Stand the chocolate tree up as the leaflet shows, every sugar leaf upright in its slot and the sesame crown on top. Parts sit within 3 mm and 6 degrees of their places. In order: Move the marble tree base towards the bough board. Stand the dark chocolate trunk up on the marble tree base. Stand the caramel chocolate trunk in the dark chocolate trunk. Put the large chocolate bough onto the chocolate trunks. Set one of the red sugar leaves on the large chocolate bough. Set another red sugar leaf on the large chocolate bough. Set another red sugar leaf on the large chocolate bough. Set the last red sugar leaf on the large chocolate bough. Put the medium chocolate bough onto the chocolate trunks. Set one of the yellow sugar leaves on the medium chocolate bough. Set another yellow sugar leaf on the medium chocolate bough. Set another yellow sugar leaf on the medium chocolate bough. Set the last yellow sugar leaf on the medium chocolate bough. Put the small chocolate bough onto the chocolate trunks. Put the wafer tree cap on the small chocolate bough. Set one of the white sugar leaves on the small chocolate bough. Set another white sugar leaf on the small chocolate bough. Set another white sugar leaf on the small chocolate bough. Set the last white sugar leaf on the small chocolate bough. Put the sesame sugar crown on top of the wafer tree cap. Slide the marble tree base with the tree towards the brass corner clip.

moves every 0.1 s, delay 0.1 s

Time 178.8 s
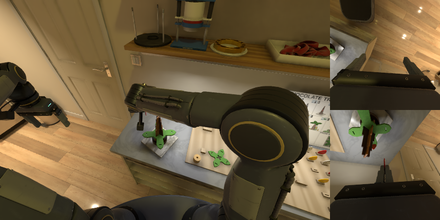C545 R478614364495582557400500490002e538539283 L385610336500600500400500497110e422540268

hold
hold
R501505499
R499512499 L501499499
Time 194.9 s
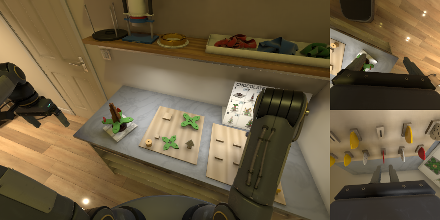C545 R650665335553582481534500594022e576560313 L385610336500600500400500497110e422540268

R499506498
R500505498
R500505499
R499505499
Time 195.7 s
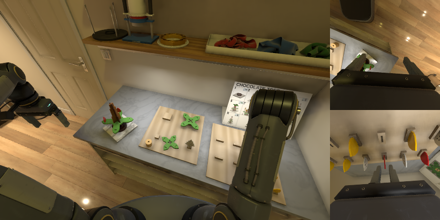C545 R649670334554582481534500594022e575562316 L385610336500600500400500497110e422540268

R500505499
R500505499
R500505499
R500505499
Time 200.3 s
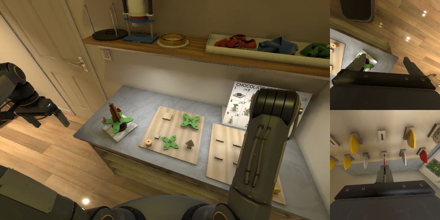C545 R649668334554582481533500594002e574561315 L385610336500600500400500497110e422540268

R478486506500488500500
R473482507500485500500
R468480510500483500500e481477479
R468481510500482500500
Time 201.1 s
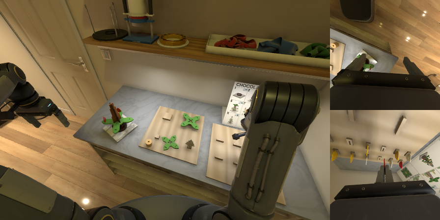C545 R627655341557582504492500600002e562546300 L385610336500600500400500497110e422540268

R465486509500484500500
R462491509500485500500
R457495511500486500500e489494486
R455496512500486500500
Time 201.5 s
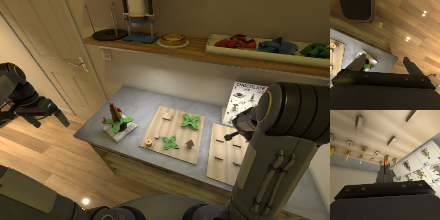C545 R612649346555582518468500595002e557541290 L385610336500600500400500497110e422540269

R455496512500486500500
R455496511500486500500
R454496510500485500500
R455497510500485500500
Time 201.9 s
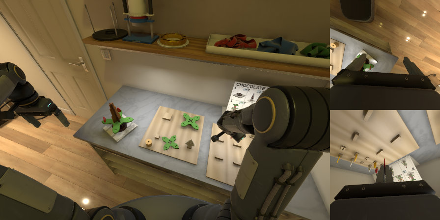C545 R590647352549582531447500585002e551538284 L385610336500600500400500497110e422540268

R455497511500486500500
R454497511500486500500
R454496511500486501500
R454496511500486501500
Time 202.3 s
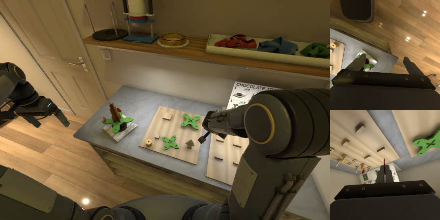C545 R573646356543581539432501573002e547538282 L385610336500600500400500497110e422540268

R455496511500486500500
R454496512500485500500
R453496512500485501500
R454496511500485501500
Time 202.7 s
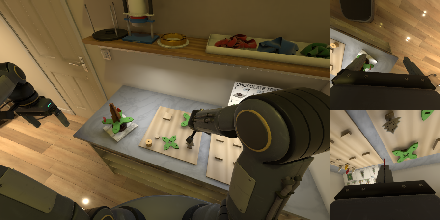C545 R550644362532582548416501555002e543538282 L385610336500600500400500497110e422540268

R455496511500486500500
R453496511500485500500
R453496511500485500500
R453495511500485501500
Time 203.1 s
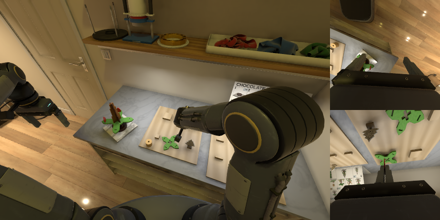C545 R530643366521582553407501536002e539539284 L385610336500600500400500497110e422540268

R454496510500486501500
R454496510500486501500
R454497510501486500500
R454497510501485500500
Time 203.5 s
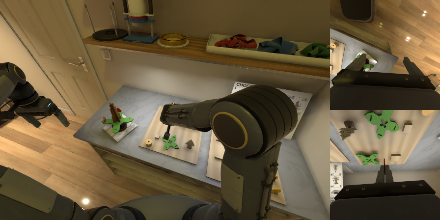C545 R510641371509582556401501515002e534542288 L385610336500600500400500497110e422540268

R454497509500485500500
R457496508500486501500
R468496506500490501500
R479497504500493501500
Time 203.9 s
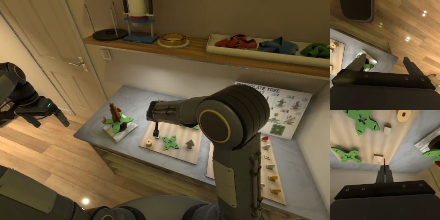C545 R492640375499582557400501497002e532544292 L385610336500600500400500497110e422540268

R490498502
hold
hold
hold
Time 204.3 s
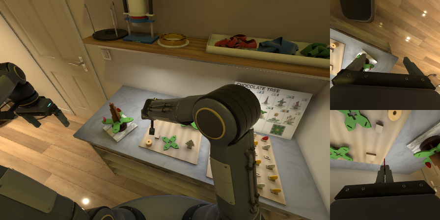C545 R486640376495582557400500491002e531546294 L385610336500600500400500497110e422540268

hold
hold
R503499498
hold
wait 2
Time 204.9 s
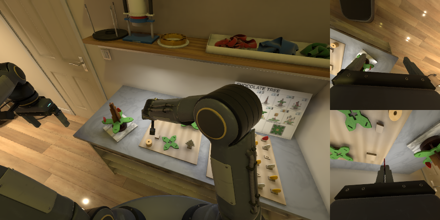C545 R487639376495582557400500491002e531545294 L385610336500600500400500497110e422540268

B501503500
B505513500
B511527500
R497501501500499499500 B516540500
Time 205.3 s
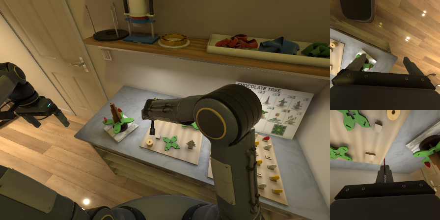C545 R486639377495582557400500491002e530545295 L384609337499600500400499497110e421540269

B519549500
R499499499 B520554500
B521556500
B520551500
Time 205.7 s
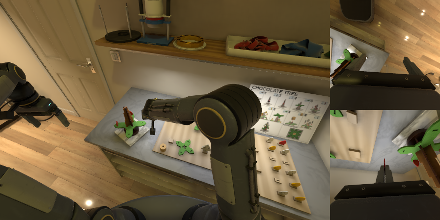C545 R487640376495582557401501490002e532545294 L385610336500600500400500497110e423540268

B517543500
B513533500
B507520500
hold
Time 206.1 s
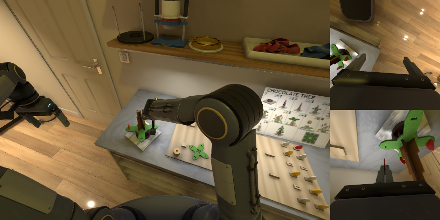C545 R488640376495582557400501490002e533545293 L386610336500600500400500497110e424540267

hold
hold
hold
hold
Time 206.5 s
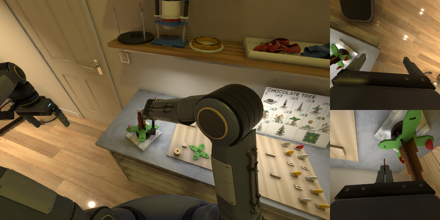C545 R487640376495582557400501490002e531545294 L385610336500600500400500497110e422540268

hold
hold
R501505498
R500513497 L501499499
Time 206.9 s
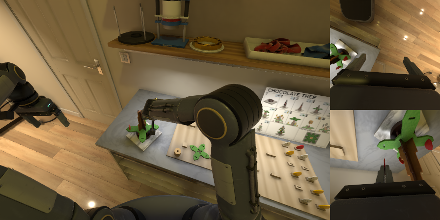C545 R487640376495582557400501490002e531545294 L385610336500600500400500497110e422540268

R500522498
R500526499
R500523499
R501515498
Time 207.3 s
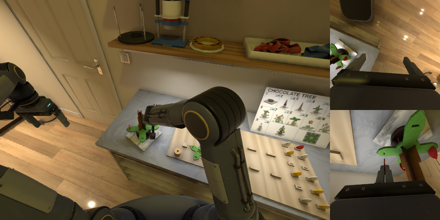C545 R487650376495582557400501490002e524549296 L385610336500600500400500497110e422540268

R501506498
hold
hold
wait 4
R501499500
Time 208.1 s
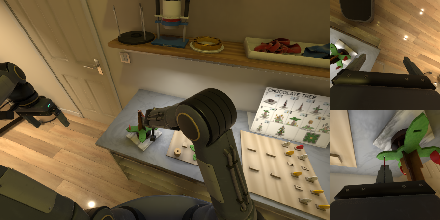C545 R486652376495582557400501490002e523550296 L385610336500600500400500497110e422540268

hold
R501499499
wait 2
R501500499
R501501499
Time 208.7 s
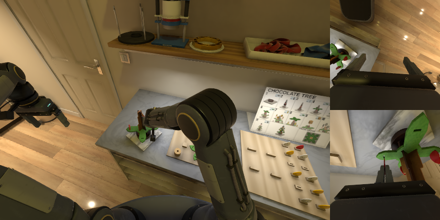C545 R486652376495582557400501490002e523550296 L385610336500600500400500497110e422540268

R501502499
R501502499
R502502499
R502503499
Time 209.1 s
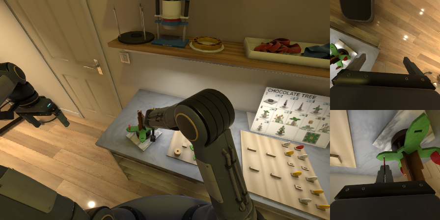C545 R487653376495582557400501490002e522550296 L385610336500600500400500497110e422540268

hold
R501501500
hold
hold
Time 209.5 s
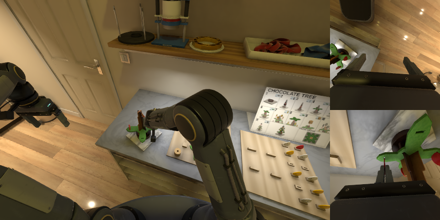C545 R487654376495582557400501490002e522551297 L385610336500600500400500497110e422540268

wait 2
R501500499
R501501499
R501501499
R501501499
R501501499
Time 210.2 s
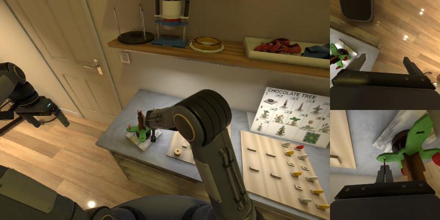C545 R487655376495582557400501490002e521551297 L385610336500600500400500497110e422540268

R501501500
R501501500
R501501499
R501501499
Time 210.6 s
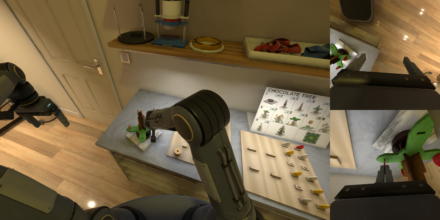C545 R487656376495582557400501490002e520551297 L385610336500600500400500497110e422540268

R501501499
R501501499
R501502499
hold
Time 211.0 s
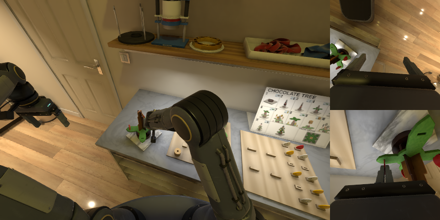C545 R487656376495582557400501490002e520552297 L385610336500600500400500497110e422540268

R501501499
hold
hold
hold
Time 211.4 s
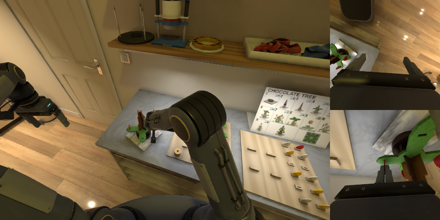C545 R487657376495582557400501490002e519552297 L385610336500600500400500497110e422540268

R501499499500500501512
hold
hold
hold
hold
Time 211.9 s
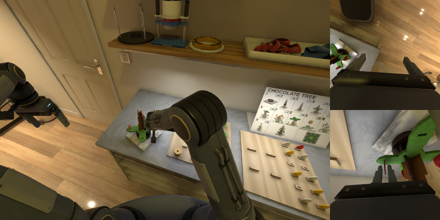C545 R487657376494582557400500490014e520552297 L385610336500600500400500497110e422540268

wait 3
R501491499
R501480499
R501467499
R503460498500501500500
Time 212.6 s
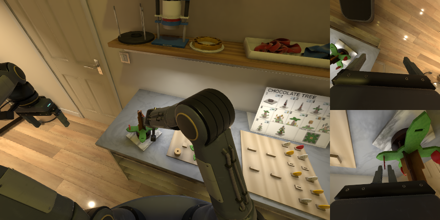C545 R487652376494582557400500490014e522550297 L385610336500600500400500497110e422540268

R514467498500505500500
R526481498500509500500
R538493497500512500500
R547499496500515500500
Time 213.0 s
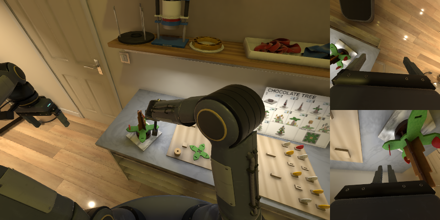C545 R494640376499582557400500499014e531545293 L385610336500600500400500497110e422540268

R549503496500516500500
R549504497500516500500
R549504496500516499500
R550503495500516499500e508497498
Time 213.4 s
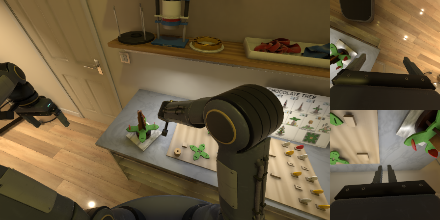C545 R517642375514582555403500525014e535542289 L385610336500600500400500497110e422540268

R551504494500516500500
R552505494500517500508
R551505494500517500500
R549504494500516500500
